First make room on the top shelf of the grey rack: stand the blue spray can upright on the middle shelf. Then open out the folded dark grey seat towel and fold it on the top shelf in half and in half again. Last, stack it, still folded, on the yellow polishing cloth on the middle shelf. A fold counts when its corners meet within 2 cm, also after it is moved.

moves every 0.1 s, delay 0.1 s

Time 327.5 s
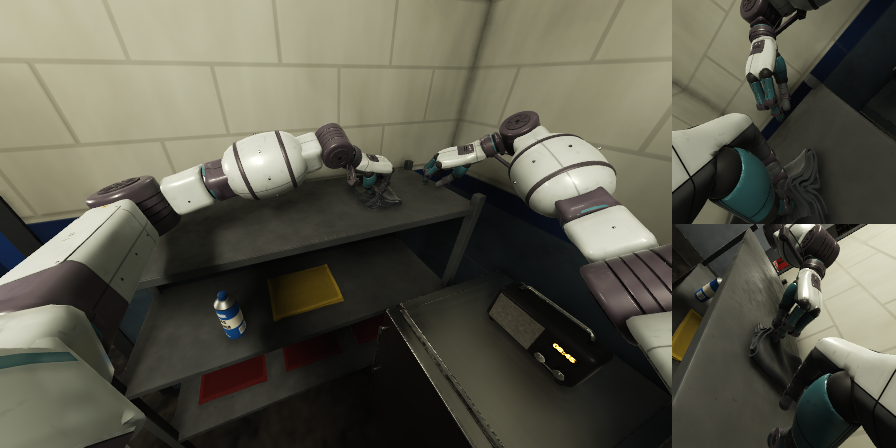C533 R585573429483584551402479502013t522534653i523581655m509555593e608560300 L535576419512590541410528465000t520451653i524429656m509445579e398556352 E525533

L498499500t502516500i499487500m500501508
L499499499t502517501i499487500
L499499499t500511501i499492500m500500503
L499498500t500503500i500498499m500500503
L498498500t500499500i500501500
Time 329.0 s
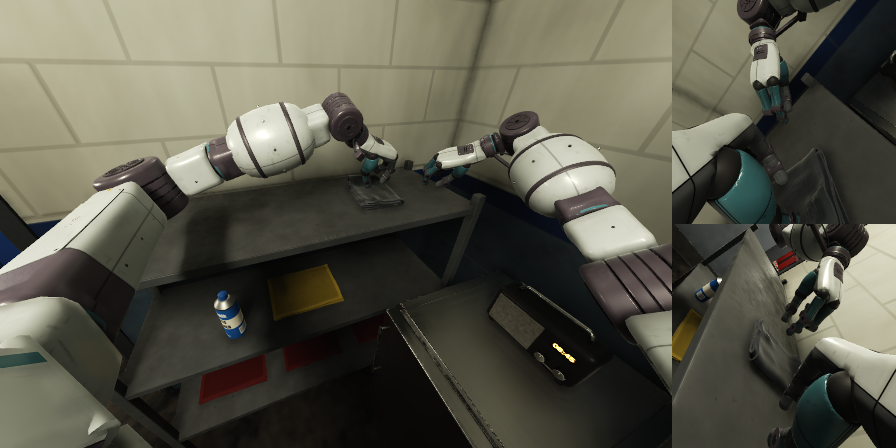C533 R585573429483584551402480502013t522534653i523581655m509555593e608560300 L533564418498593536407512464016t522467653i523416655m509446593e405546355 E525533

L499494499
hold
hold
hold
Rt500499500i500502500 L490499497
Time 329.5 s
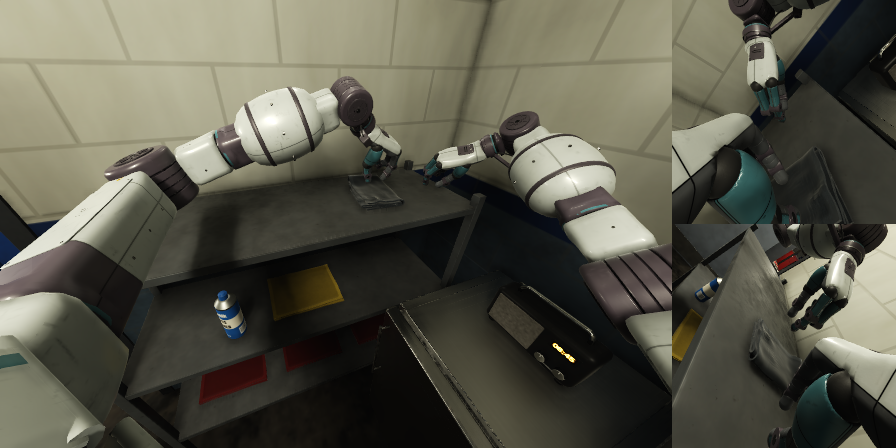C533 R585574429483584551402479502013t522534653i523581655m509555593e608560300 L533562417491594532407503464016t522467653i523416655m509446593e410543357 E525533

R499500500t499495500i499505499 L478497494500499501500
R493497502498503500500t500492500i499509499 L463495490500498500500
R485494504497507500500t500490500i499511500 L453493488500498500500
R477491506495511499500t500489500i499511500 L447492487500498500500
R473490508493514500500t500490500i499510500 L447493487499498500500e456497476
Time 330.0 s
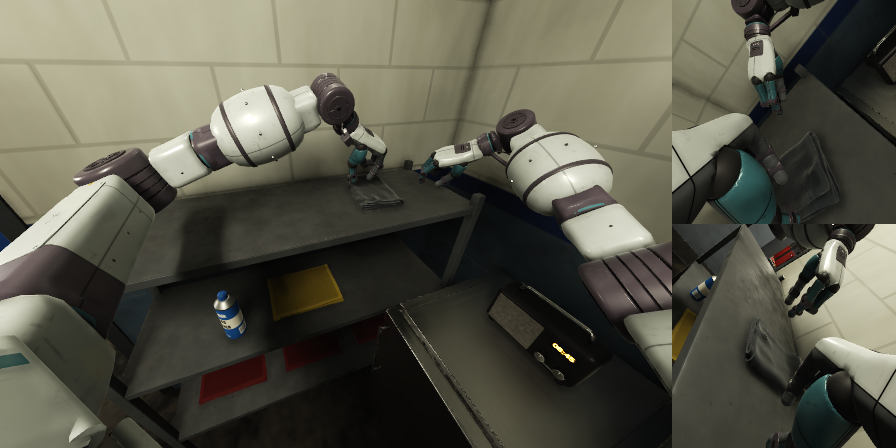C533 R582573430485586550402479507025t522527653i522590654m509555593e608560300 L519560413490594533407503462016t522467653i523416655m509446593e397543352 E525533

R470489510492516500500 L447494488499497500500e457496474
R469490511492517500500i500503500 L447495490499496500500e458498472
R468490512493517500500 L447495491499494500500
R469492513493516500500 L445495493499493499500
R469495513493516501500 L445497493498492499500
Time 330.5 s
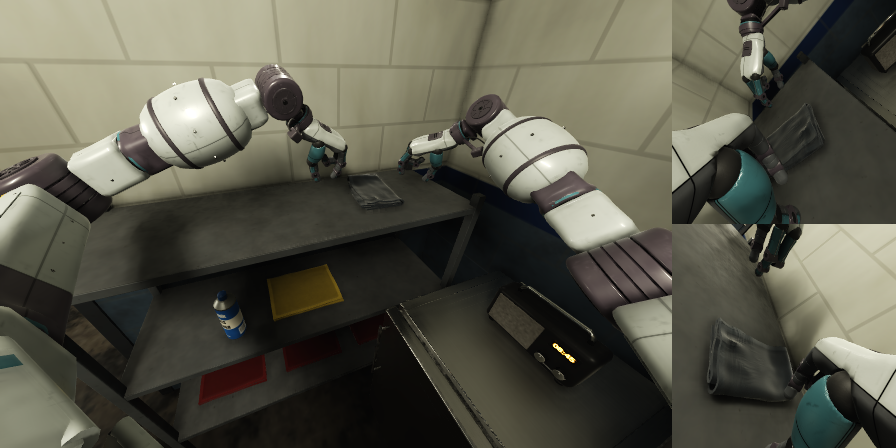C533 R568567435499592539409483537039t522517653i522599654m509555593e603556303 L491556407488594532410504456016t522467653i523416655m509446593e374542337 E525533

R470496513493517501500e480484510 L445498494498492499500
R471498514493517502500e478484510 L447497494498492499500
R472498515493517502500e474484512 L447496494499492499500
R472504514492517502500e472487512 L446498494499492499500
R473504514493517502500e473483511 L446497494499492499500
